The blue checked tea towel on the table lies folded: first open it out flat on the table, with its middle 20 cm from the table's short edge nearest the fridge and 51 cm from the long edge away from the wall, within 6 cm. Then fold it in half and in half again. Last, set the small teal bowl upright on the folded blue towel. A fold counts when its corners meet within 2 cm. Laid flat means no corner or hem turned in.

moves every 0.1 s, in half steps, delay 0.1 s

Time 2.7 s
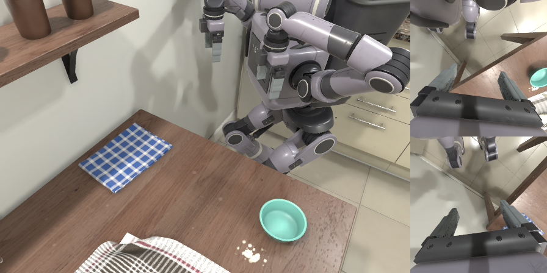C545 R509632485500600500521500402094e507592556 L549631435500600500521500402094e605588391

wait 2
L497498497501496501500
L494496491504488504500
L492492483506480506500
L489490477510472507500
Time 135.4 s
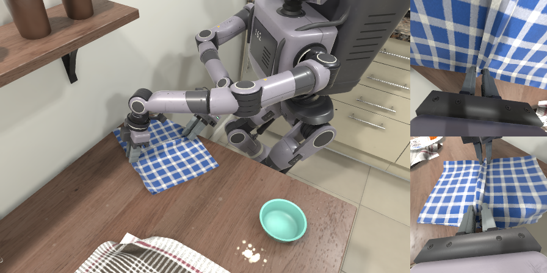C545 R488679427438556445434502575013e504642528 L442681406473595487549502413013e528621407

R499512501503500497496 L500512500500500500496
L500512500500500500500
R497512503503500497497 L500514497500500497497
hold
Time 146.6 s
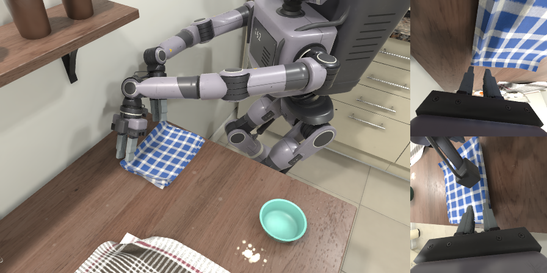C545 R464669438507579439419540542022e499631532 L439670397481583447589492454024e521619421

R532456510525486517500 L565462478517478506500
R544462516535482522500 L584470468523472509500
R552466516539480523500 L594474464525468512500
R554466517539480526500 L595474463525466512500e586474410
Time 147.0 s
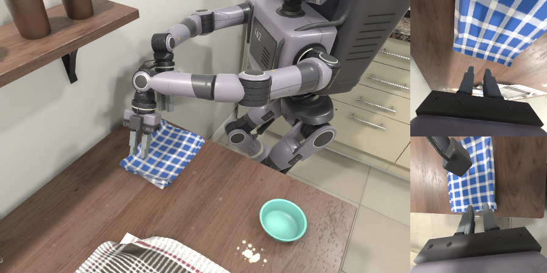C545 R472660441502590457410520539022e500622530 L455662392484588456595503470024e531610403

R561470516534488520500 L594476464525466512500
R573474512527500510500 L595476463527464510500
R585482509518510502500 L595478463525464509500
R590486509511518497500 L595478465521464510500
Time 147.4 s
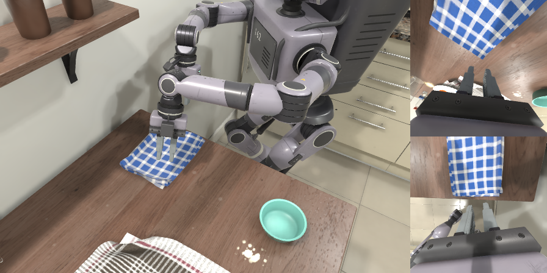C545 R486654444492598479407500536022e503612526 L475656384485594470599515497024e551607385

R571490506507516499500 L598486468517462511500
R540494503504510499500 L599496470511458511500
R516498502 L571502481506468506500
L530502493501486501500
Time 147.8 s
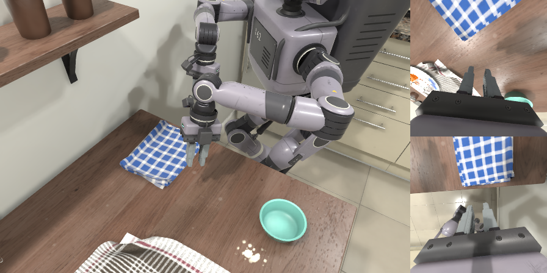C545 R499652445491598485411499545022e504609526 L496653378485596476594522527024e572609374

hold
hold
R507500501497502500500 L493504507503500497518
R517500509496502501500 L483506520507498496500
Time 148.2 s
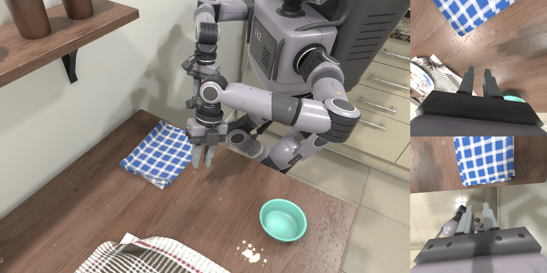C545 R499652445491598485411499545022e504609525 L498654377485596476593522529024e575610373

R538498519490506504500 L463512545514496492500
R558496530486508508500 L446520567523494489500e425484529
R568496535483510508500 L436524580526494486500
R565496532484510507500 L437524581524494487500
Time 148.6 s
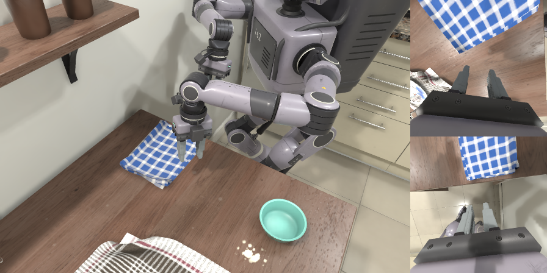C545 R509651450486596477413499550022e501608532 L489657388493599488593510535042e564608377

R548496523490506504500 L441536580518496490500
R525498514494504503500 L447548577511496494500
R511500506 L454556570
L460560565
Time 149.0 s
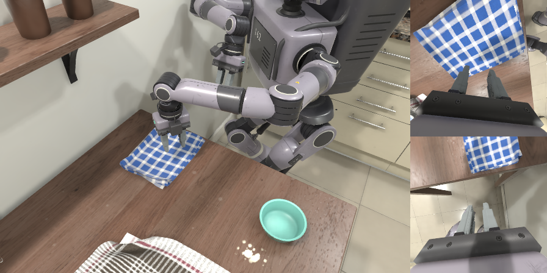C545 R518651455482594470416500554022e498607537 L476666406501600500592499538042e547610386

L471558545
L484550524
L494534508
L499520504
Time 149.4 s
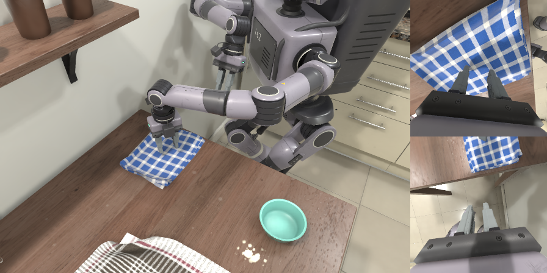C545 R518651455482594471416500554022e498607537 L471677414501600500592499538042e539615392

hold
L500502500
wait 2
L500502500
L500506500
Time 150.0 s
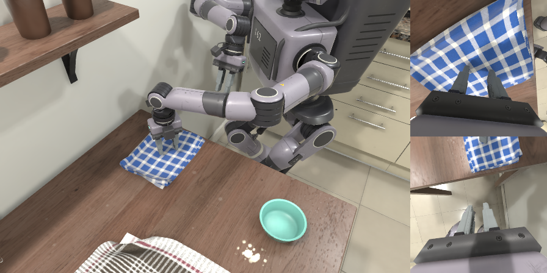C545 R518651455482594471416500554022e498607537 L471679415500600500592500538042e539617392

L500508500
L500510500
L500510500
L500510500
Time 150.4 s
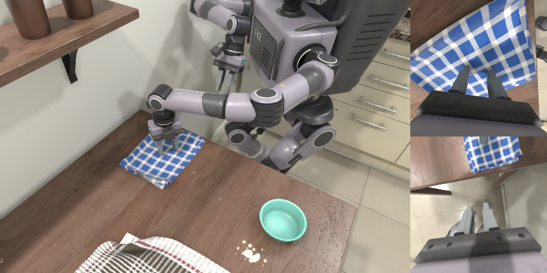C545 R518651455482594471416500554022e498607537 L471681415500600500592500538042e539617392

L500510500
L501512501500502500500
L500500500500500500500
hold
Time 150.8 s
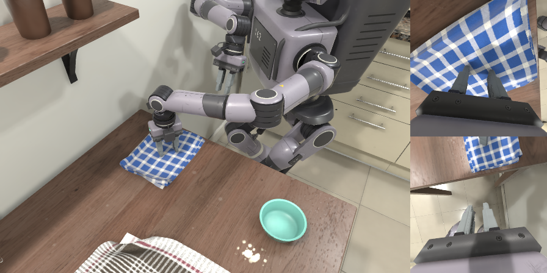C545 R518650455482594471416500554022e498607537 L471681415500600500593500538042e539618392

hold
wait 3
L501502501
L501504501
L503506503
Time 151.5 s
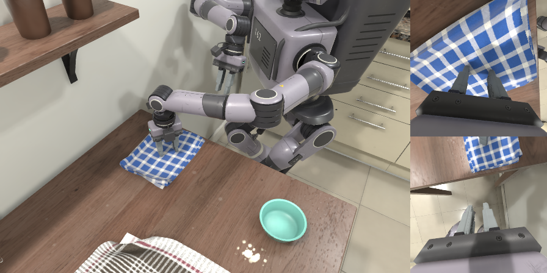C545 R518651455482594471416500554022e498607537 L471681415500600500592500538042e539618392

L504508507
L513508518
L522508534
L529508544
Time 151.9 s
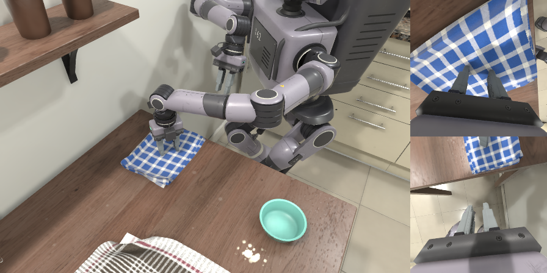C545 R518651455482594471416500554022e498607537 L472681416499600500592501539042e539618392

L529508547
L529508547
L531508548500502497500
L527508538
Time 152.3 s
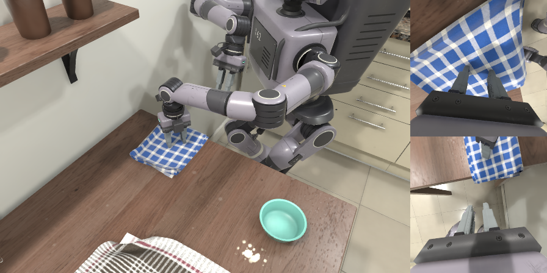C545 R518651455482594471416500554022e498607537 L478681426499600500592501538042e540617391

L518508527
L510508513
L506508506
hold
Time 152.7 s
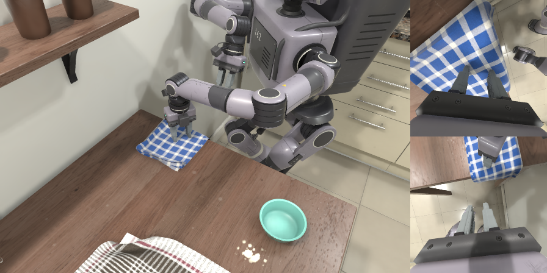C545 R518651455482594471416500554022e498607537 L482681432500600500593500538042e540616391

hold
L501508501500500500500
hold
hold
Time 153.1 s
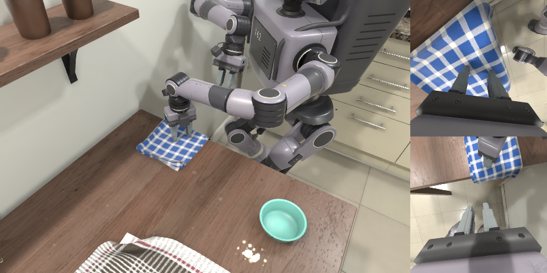C545 R518651455482594471416500554022e498607537 L482681432500600500593500538042e540616391

hold
hold
hold
hold
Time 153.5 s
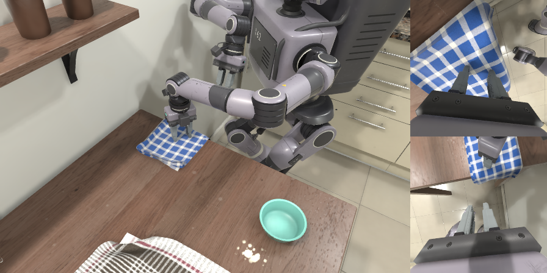C545 R518651455482594471416500554022e498607537 L482681432500600500593501538042e540616391

hold
hold
hold
hold
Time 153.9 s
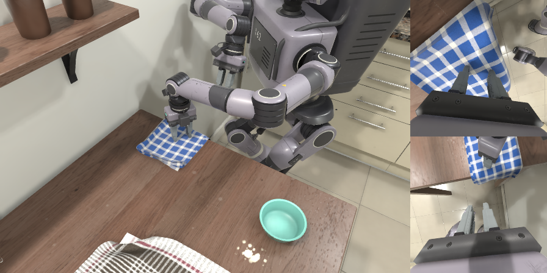C545 R518651455482594471416500554022e498607537 L482681432500600500593501538042e540616391

hold
hold
hold
hold
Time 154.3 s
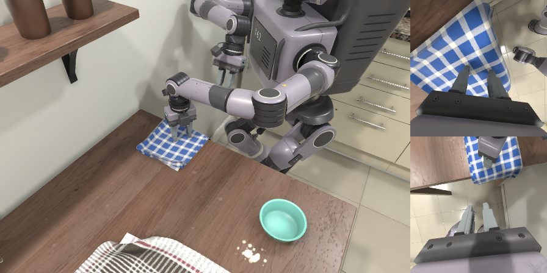C545 R518651455482594471416500554022e498607537 L482681432500600500593501538042e540616391

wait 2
L501508499
L499508496
L493510487
L486510474
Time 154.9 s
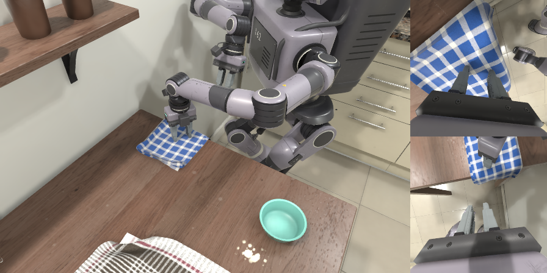C545 R518651455482594471416500554022e498607537 L482681432500600500593500538042e540617391

L482510464
L481510460
L479510459
L479510459500498497500
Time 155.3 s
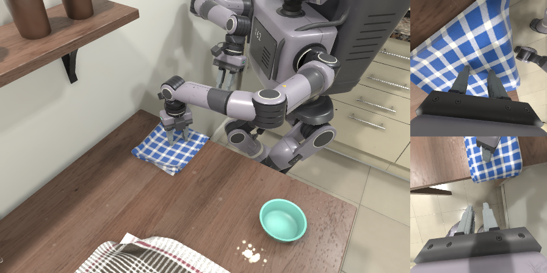C545 R518650455482594471416500554022e498607537 L478681426500600500593500538042e540617391

L479510462
L479510462
L481510460
L481510460
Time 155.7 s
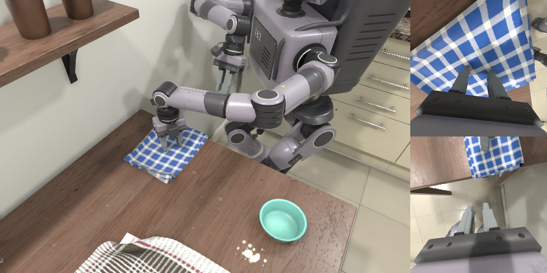C545 R518650455482594471416500554022e498607537 L473681419500600501592500538042e539618392

L483510466
L489510477
L494510486
hold
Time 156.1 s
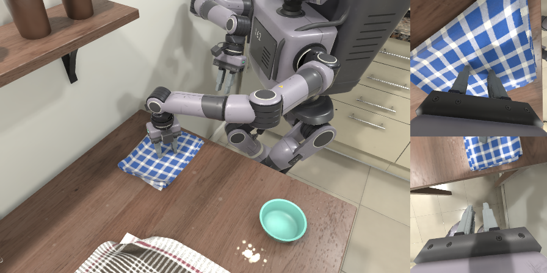C545 R518650455482594471416500554022e498607537 L470681413500600501592500538042e538619393

hold
hold
R499504496499504496500
R499508490497512489500
R499514479493526473500
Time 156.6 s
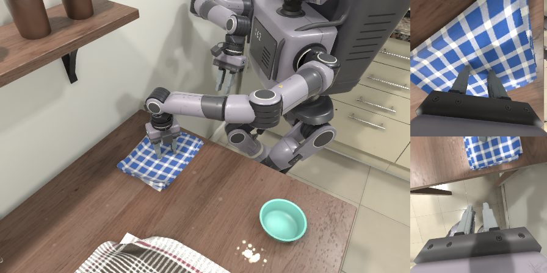C545 R518651454483594471416502555022e498607537 L469681412500600500592500538042e538619393

R499520470492538460500
R497524466491546453500
R497524463488548453500
R498524460488548453500
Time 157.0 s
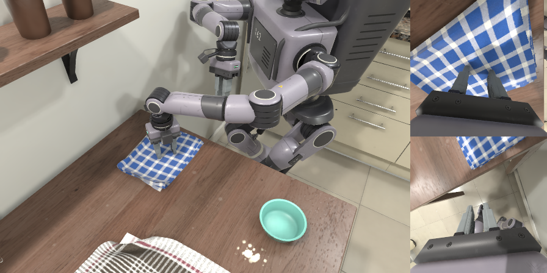C545 R518654449500595468436525573022e498614536 L469681412500600500592500538042e538619393

R496522462488546453500
R495522460488546453500
R495520460488548453500
R496520459488548453500
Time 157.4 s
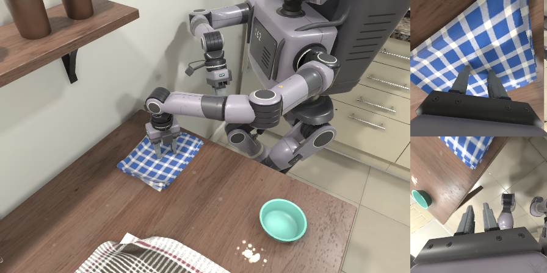C545 R517659441519588456479547585022e497625535 L469681412500600500592500538042e538619393

R493520459489546452500
R492520460488546453500
R492520460488548453500
R490518462488546453500
